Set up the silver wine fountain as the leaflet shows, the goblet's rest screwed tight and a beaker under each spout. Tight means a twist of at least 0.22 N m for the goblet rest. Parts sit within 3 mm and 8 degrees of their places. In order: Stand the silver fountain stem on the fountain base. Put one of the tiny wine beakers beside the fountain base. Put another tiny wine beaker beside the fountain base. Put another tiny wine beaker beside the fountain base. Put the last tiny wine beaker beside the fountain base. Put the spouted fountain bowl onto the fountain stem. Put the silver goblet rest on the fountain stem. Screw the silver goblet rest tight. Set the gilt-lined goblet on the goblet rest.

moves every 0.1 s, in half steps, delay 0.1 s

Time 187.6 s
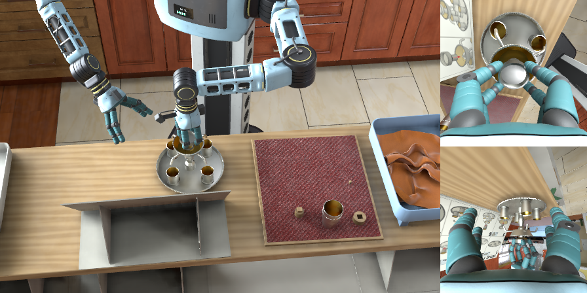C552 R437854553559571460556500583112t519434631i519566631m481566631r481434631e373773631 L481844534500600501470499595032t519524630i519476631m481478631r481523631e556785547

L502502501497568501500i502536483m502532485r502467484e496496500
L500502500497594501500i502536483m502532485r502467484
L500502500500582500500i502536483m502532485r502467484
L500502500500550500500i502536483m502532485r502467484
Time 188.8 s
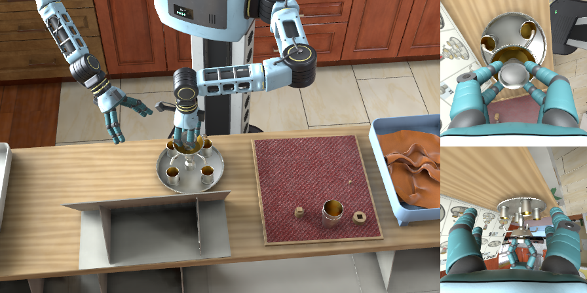C552 R437854553559571460556500583112t519434631i519566631m481566631r481434631e373773631 L481844534500600501524499597032t519524630i519476631m481478631r481523631e556784547

L499502502500592500500i502536483m502532485r502467484
L499502502500568500500i502536483m502532485r502467484
Li502536483m502532485r502467484
Li502536483m502532485r502467484
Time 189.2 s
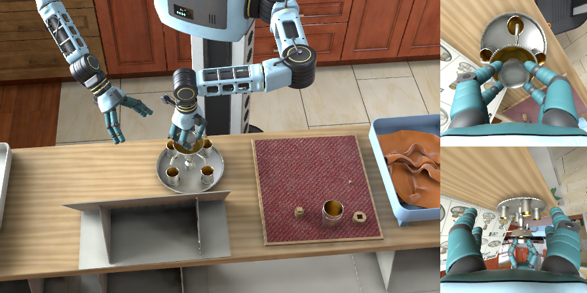C552 R437854553559571460556500583112t519434631i519566631m481566631r481434631e373773631 L481844533500600501563499578032t519524630i519476631m481478631r481523631e556785547

Li502536483m502532485r502467484
Li502536483m502532485r502467484
L501502503499502502500i502536483m502532485r502467484
L501502503499514502500i502536483m502532485r502467484
L501502503499532502500i502536483m502532485r502467484
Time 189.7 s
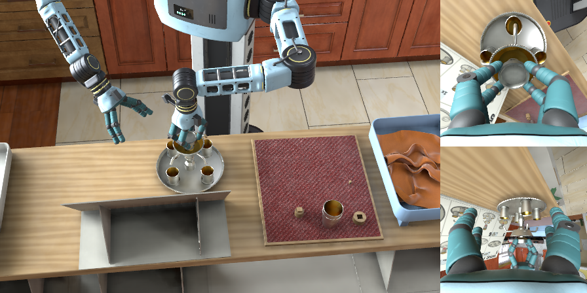C552 R437854553559571460556500583112t519434631i519566631m481566631r481434631e373773631 L481844533500600501567499574032t519524630i519476631m481478631r481523631e556785547

L501502503500568500500i502536483m502532485r502467484
L501502503500594500500i502536483m502532485r502467484
L499502502500582500500i502536483m502532485r502467484e496494500
L501502503500550500500i502536483m502532485r502467484
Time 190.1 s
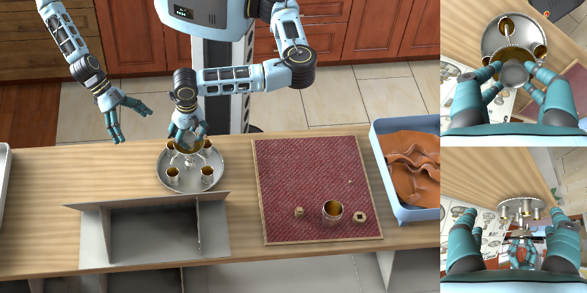C552 R437854553559571460556500583112t519434631i519566631m481566631r481434631e373773631 L481844534500600500586500551032t519524630i519476631m481478631r481523631e556785547

Li502536483m502532485r502467484
Li502536483m502532485r502467484
Li502536483m502532485r502467484
Li502536483m502532485r502467484
